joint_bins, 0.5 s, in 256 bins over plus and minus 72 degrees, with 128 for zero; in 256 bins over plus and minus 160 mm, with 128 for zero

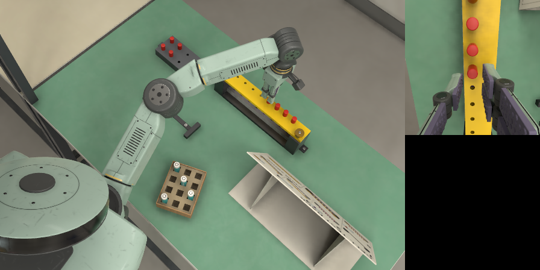R joints -10 109 84 53 78 106 57, 832 -198 160, 0 0 -100, -98 21 0, 25. Torso joints 612. Base. Camera 76 -359 1367, 38 20 -90, 52 -85 3

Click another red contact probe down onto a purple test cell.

128 128 128 128 128 128 128 52 128 140 168 128
